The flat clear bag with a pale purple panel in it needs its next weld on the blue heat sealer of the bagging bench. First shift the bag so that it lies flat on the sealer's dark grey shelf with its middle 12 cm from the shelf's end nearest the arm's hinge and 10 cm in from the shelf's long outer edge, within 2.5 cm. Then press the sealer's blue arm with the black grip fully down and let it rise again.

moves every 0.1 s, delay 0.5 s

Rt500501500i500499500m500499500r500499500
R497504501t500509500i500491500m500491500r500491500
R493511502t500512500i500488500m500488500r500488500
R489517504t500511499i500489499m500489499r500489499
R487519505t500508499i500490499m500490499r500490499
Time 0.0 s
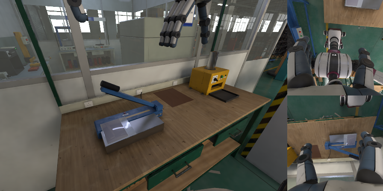C528 R533505346500600500412500452126t500425645i523574647m500574647r477574647e590483303 L459493300500600500588500548126t500576645i523426647m500426647r477426647e442466228

R485521505t500507500i500489500m500489500r500489500
R484523505t500506500i500488500m500488500r500488500
R482525505t500507500i500488500m500488500r500488500
R481527506t500507500i500488500m500488500r500488500
R480529507t500508499i500488500m500488500r500488500
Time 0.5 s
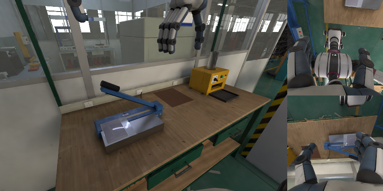C528 R530510347500600500412500452106t500437645i523561647m500561647r477561647e589484304 L459493300500600500588500548126t500576645i523426647m500426647r477426647e442466228

R480530507t500509499i500489500m500489500r500489500
R479531507t500510500i500495500m500495500r500495500
R477532507t500511500i500496500m500496500r500496500
R476534507t500511500
R475535507t500506500i500499500m500499500r500499500
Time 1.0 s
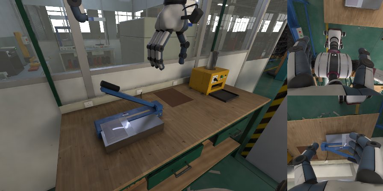C528 R521523350500600500412500452080t500445645i523543647m500543647r477543647e586485308 L459493300500600500588500548126t500576645i523426647m500426647r477426647e442466228

R475536507t500507499i500494499m500494499r500494499
R475536508t500503500i500499500m500499500r500499500
R475536509t500508499i500496500m500496500r500496500e479511517
R474536509t500518497i500493499m500493499r500493499
R474537509t500501500i500501500m500501500r500501500
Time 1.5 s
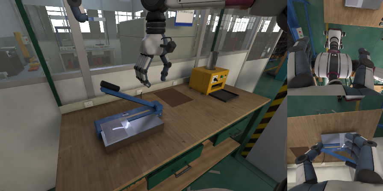C528 R509540354501600500412500452058t500459645i523535647m500535647r477535647e579486314 L459493300500600500588500548126t500576645i523426647m500426647r477426647e442466228

R474537508
R474536508i500505501m500505501r500505501
R475536508
R475535508
R476534508
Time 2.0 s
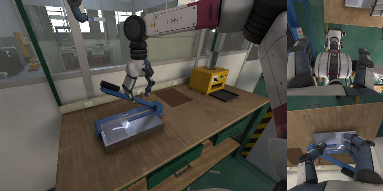C528 R495559358501600500412500452040t500471644i523529646m500529646r477529646e567491322 L459493299500600500588500548126t500576645i523426647m500426647r477426647e442466228

R477533508
R478532508
R479530507
R480529506
R481527505
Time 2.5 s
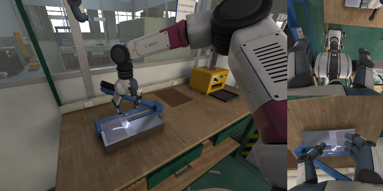C528 R482577362501600499412500452050t500465645i523533647m500533647r477533647e553497329 L459493299500600500588500548126t500576645i523426647m500426647r477426647e442466228

R482526505
R484524505
R485522505
R487519505
R488517504
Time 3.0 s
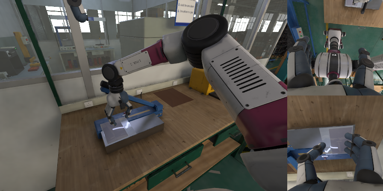C528 R471594366500600499412500452051t500465645i523533647m500533647r477533647e540507334 L459493299500600500588500548126t500576645i523426647m500426647r477426647e442466228

R491512503
hold
hold
hold
hold
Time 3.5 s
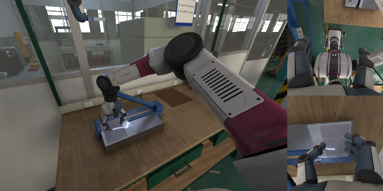C528 R463605368500600499412500452051t500465645i523533647m500533647r477533647e530516335 L459493299500600500588500548126t500576645i523426647m500426647r477426647e442466228

R500506500499500501500
R500512500499500502500
R500516500
R500517500
R500517500
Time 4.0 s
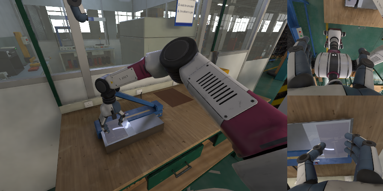C528 R462607369500600500412500452051t500465645i523533647m500533647r477533647e527519336 L459493299500600500588500548126t500576645i523426647m500426647r477426647e442466228

R500515500
R500513500
R500510500
R500507500
R500504500
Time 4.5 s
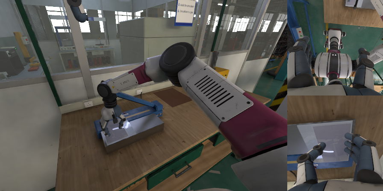C528 R461614369498600499412498452051t500465645i523533647m500533647r477533647e527522337 L459493299500600500588500548126t500576645i523426647m500426647r477426647e442466228

R500505500
R500506500t500500501
hold
Ri500501500
Rm500501500
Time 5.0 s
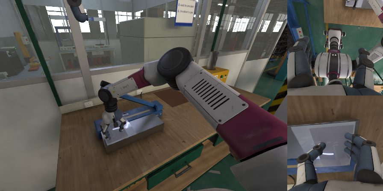C528 R461619369498600499412498452051t500465644i523533647m500533647r477533647e526525338 L459493299500600500588500548126t500576645i523426647m500426647r477426647e442466228

hold
R501506500499500501500r500501500
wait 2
R502505501t500499501
R504505502
R507504504
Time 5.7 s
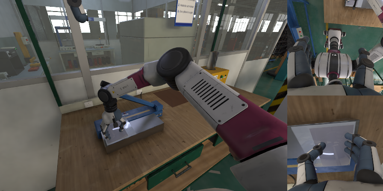C528 R461619369499600500412499452051t500465645i523533647m500533647r477533647e526525338 L459493300500600500588500548126t500576645i523426647m500426647r477426647e442466229

R509505506t500497501
R512505507
R514505508t500494501
R515505509
R515505510t500493501
R515505509t500492501
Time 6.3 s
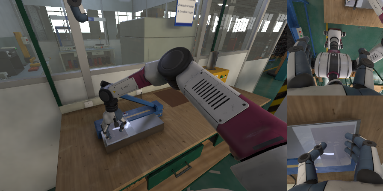C528 R463619370499600499412498452048t500468645i523534647m500534647r477534647e527525338 L459493299500600500588500548126t500576645i523426647m500426647r477426647e442466229

R514505509t500492501
R510505506t500492502
Rt500492502
hold
Rt500492501
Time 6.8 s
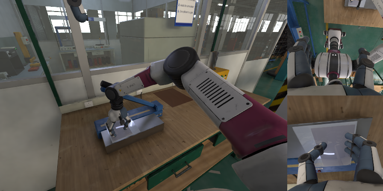C528 R468619374498600499412498452048t500468645i523534647m500534647r477534647e532525339 L459493299500600500588500548126t500576645i523426647m500426647r477426647e442466229

hold
hold
hold
Rt500497501
R503505502t500498501
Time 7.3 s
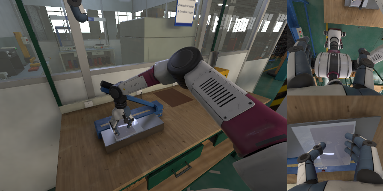C528 R472619376498600500412498452052t500464645i523534647m500534647r477534647e534525340 L459493299500600500588500548126t500576645i523426647m500426647r477426647e442466229

R507505504
R511505507t500499500
R514505509
R516505510
R517505510
R517505510
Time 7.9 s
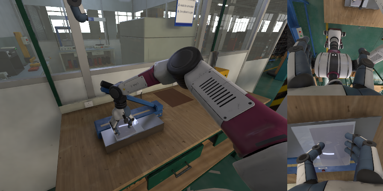C528 R472619376499600500412499452054t500462645i523534647m500534647r477534647e534525340 L459493299500600500588500548126t500576645i523426647m500426647r477426647e442466229

R517505511
R518505511
R517504511
R517504510
R516504510t500495502
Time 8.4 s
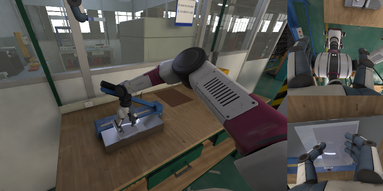C528 R478619380498600499412498452051t500465644i523534647m500534647r477534647e539525341 L459493299500600500588500548126t500576645i523426647m500426647r477426647e442466229

R515504509
R513504508t500494502
R511505507
R509505506t500495501
R507506504
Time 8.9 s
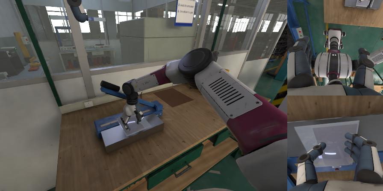C528 R486619385498600499412498452050t500466644i523534647m500534647r477534647e544526342 L459493299500600500588500548126t500576645i523426647m500426647r477426647e442466228

Rt500495500
hold
R502505500
hold
hold
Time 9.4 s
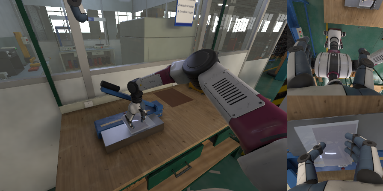C528 R491618389498600499412498452051t500465645i523534647m500534647r477534647e547527342 L459493299500600500588500548126t500576645i523426647m500426647r477426647e442466229

R503505502t500498501
R505505504
R506505505
R506505505t500498501
hold
R503505502
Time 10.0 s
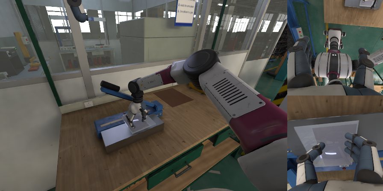C528 R492619389499600500412499452053t500463645i523534647m500534647r477534647e548527342 L459493299500600500588500548126t500576645i523426647m500426647r477426647e442466228

hold
hold
hold
R501501500
R501496500
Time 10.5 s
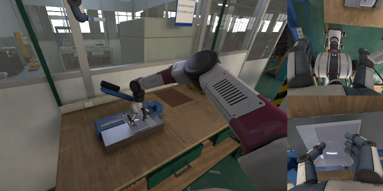C528 R494619391499600499412498452052t500464645i523534647m500534647r477534647e548528343 L459493299500600500588500548126t500576645i523426647m500426647r477426647e442466229

R501489501t500497500
R500484500t500500499
R500488500t500502499
R500495500
hold
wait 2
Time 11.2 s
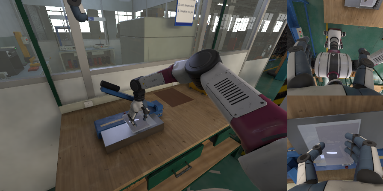C528 R494617391498600499412498452054t500462646i523534647m500534647r477534647e549526342 L459493299500600500588500548126t500576645i523426647m500426647r477426647e442466228

R500487499500500502500t500505500i500495500m500495500r500495500
R499474498500501505500
R498463496500501507500t500505500i500495500m500495500r500495500
R497460495499501508500t500505500i500495500m500495500r500495500
R496458495499501509500t500505500i500495500m500495500r500495500
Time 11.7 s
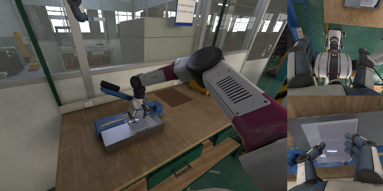C528 R494613391498600499412498452052t500464645i523534647m500534647r477534647e550525342 L459493299500600500588500548126t500576645i523426647m500426647r477426647e442466228

R495457495499501509500t500505500i500495500m500495500r500495500
R494456495499501509500t500505500i500495500m500495500r500495500
R493456494499501508500t500505500i500495500m500495500r500495500
R491456494499501509500t500505500i500495500m500495500r500495500
R490457496499501509500t500505500i500495500m500495500r500495500
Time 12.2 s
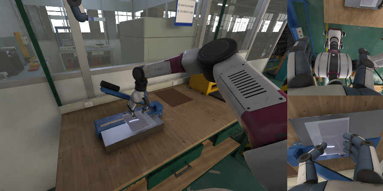C528 R493600390489599499412490453042t500469645i523529647m500528647r477529647e557518340 L459493299500600500588500548126t500576645i523426647m500426647r477426647e442466228

R487458497499501509500t500505500i500495500m500495500r500495500
R484459498499501509500t500505500i500495500m500495500r500495500
R481462500499501508500t500505500i500495500m500495500r500494500
R478466503499501508500t500505500i500495500m500495500r500494500
R475473508500501508500t500505500i500495500m500495500r500494500
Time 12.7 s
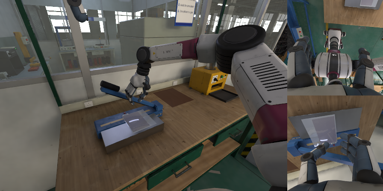C528 R490577387473596498414475455028t500476645i523521647m500521647r477521647e565511336 L459493299500600500588500548126t500576645i523426647m500426647r477426647e442466228

R473479513500501508500t500505500i500495500m500495500r500494500
R473487517500501507500t500505500i500495500m500494500r500494500
R474494519500501507500t500505500i500495500m500494500r500494500
R477500520500501507500t500505500i500494500m500494500
R481503520500501506500t500505500
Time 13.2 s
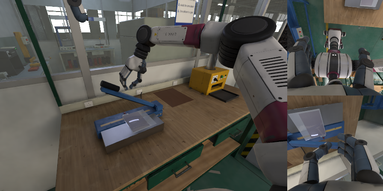C528 R481556386459591498418462457014t500482645i523514647m500514647r477514647e563507334 L459493299500600500588500548126t500576645i523426647m500426647r477426647e442466228

R485505518500501505500t500505500
R488505514500501504500t500504499i500498499m500497499r500497499e482516505
R494503508t500506497i500497498m500495497r500497498e492511503
Rt500503498i500498499m500496498r500498499
R500500500
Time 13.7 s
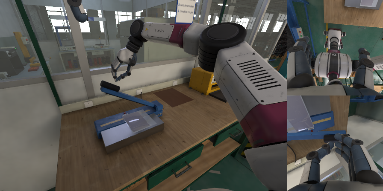C528 R467550395448585498423452458000t500489645i523507647m500506647r477505647e550511337 L459493299500600500588500548126t500576645i523426647m500426647r477426647e442466228

hold
hold
R497506499t500503499
R495511497
R494514496
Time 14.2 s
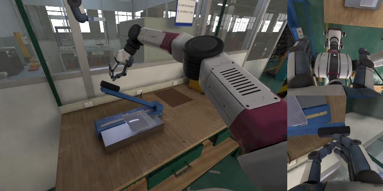C528 R462552401443582498425448459000t500492645i523502646m500506647r477502646e542517338 L459493300500600500588500548126t500576645i523426647m500426647r477426647e442466228

R494512496
R494511497
R495509497
R494510497501500499500t500502499m500497499
R493511496502500497500
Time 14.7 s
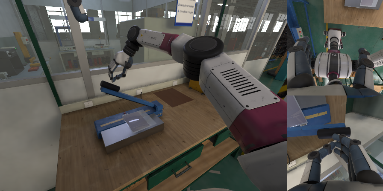C528 R461554400443582498425448459000t500492645i523502646m500506647r477502646e542518339 L459493300500600500588500548126t500576645i523426647m500426647r477426647e442466228

R491513495502500496500
R489515494503500495500
R488517494503500494500t500507497i500499499m500494497r500498499
R488518493504500494500t500513494i500495498m500490496r500495498
R488519493504500494500m500491496
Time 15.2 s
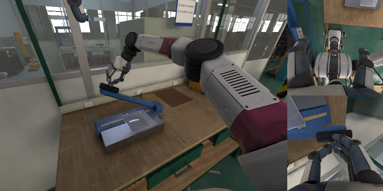C528 R458559398443582498425448459000t500492645i523502646m500506647r477502646e543519339 L459493300500600500588500548126t500576645i523426647m500426647r477426647e442466228

R489520494503500494500i500497499
R489520494503500494500t500513493i500498499m500489495r500497498
R490520494504500494500t500514492i500497499m500487495r500497498
R490520494504500493500t500516491i500496498m500485494r500496498
R490521495503500493500t500519488i500495497m500483492r500495497
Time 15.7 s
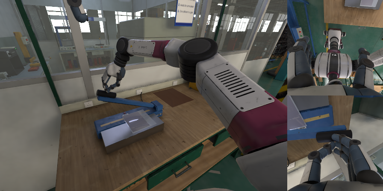C528 R453567395452587503421457456000t500493644i523500645m500506647r477500645e539518339 L459493300500600500588500548126t500576645i523426647m500426647r477426647e442466228

R490521495503500494500m500483492r500496498
R491520496504500494500t500517489i500498499m500483492r500498499
R493519496504500494500t500512492i500501501m500485494r500501501
R493519496503500494500t500507495i500504503m500488495r500504503
R494518497502500495500t500501498i500507504m500492497r500507504
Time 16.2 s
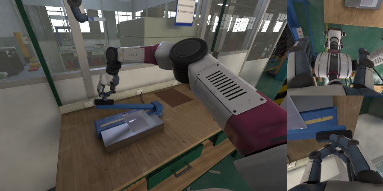C528 R448577392462592509417470454000t500496643i523495643m500508648r477495642e532519337 L459493300500600500588500548126t500576645i523426647m500426647r477426647e442466228

R496515498502500496500t500496500i500508504m500495498r500509504
R498509499t500496501i500507503m500496499
R499504499501500499500m500497499
Rt500499500
Ri500503501
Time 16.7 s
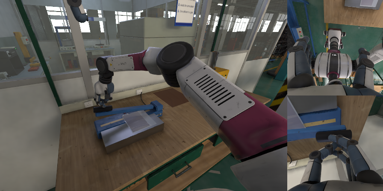C528 R444588390472595514414482453000t500498642i523493642m500509648r477493642e524522335 L459493300500600500588500548126t500576645i523426647m500426647r477426647e442466228

Rt500510495i500498499m500492497r500496498
R499503500500500499500t500520489i500492496m500487494r500490495
R498508499501500498500t500522486i500491495m500485492r500489494
R497513498502500497500t500513492i500496498m500489495r500495498
R496514498502500496500t500504497i500503502m500491497r500503502
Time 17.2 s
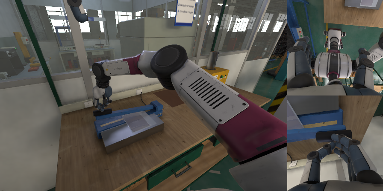C528 R443592390476596516413486452000t500492643i523500645m500507647r477502646e521523335 L459493300500600500588500548126t500576645i523426647m500426647r477426647e442466228

R496513498502500496500t500497500i500508504m500494498r500508504
R497512498502500497500t500493502i500509504m500497499r500509504
R498511499502500497500
R498511499502500497500
R498510499501500497500t500503499i500501501m500496499r500499500
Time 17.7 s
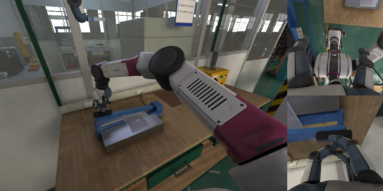C528 R442594389478596518413489452000t500499640i523493641m500509647r477492641e519524334 L459493300500600500588500548126t500576645i523426647m500426647r477426647e442466228

R498509499501500498500t500513493i500495498m500490496r500493497
R499506500t500522486i500490495m500485493r500488494
Rt500516490i500493496m500488494r500492495
Rt500508496i500499500m500492497r500499500
Rt500499500i500506503m500495498r500506503
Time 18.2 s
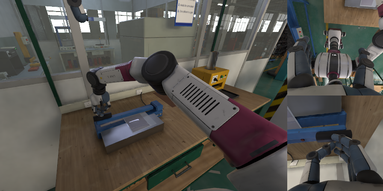C528 R441600389484596521412496452000t500492642i523500645m500507647r477502645e514527333 L459493300500600500588500548126t500576645i523426647m500426647r477426647e442466228

Rt500494502i500509504m500498500r500509505
R500503499500500499500t500493503i500508504m500500501r500508504
R500504499t500495502
R499507499500500498500
R499509499501499498500t500508496i500499500m500495498r500496498
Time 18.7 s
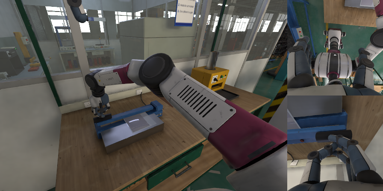C528 R440602389485597522412498452000t500498639i523493641m500508647r477492641e513528332 L459493300500600500588500548126t500576645i523426647m500426647r477426647e442466228

R499510499t500519490i500495498m500489495r500490495
Rt500523485i500493496m500487493r500488493
Rt500515491i500497499m500491496r500494497
R501509499499500499500t500507496i500502501m500493498r500502501
Rt500499500i500507504m500496501r500507504
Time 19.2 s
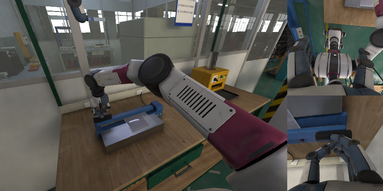C528 R440602389486597522412499452000t500491642i523498644m500507647r477502646e512529332 L459493300500600500588500548126t500576645i523426647m500426647r477426647e442466228

Rt500494502i500510505m500500502r500509505
Rt500493502m500502502r500508503
Rr500505502
Rm500502502
Rt500507496i500504502m500497499r500496498
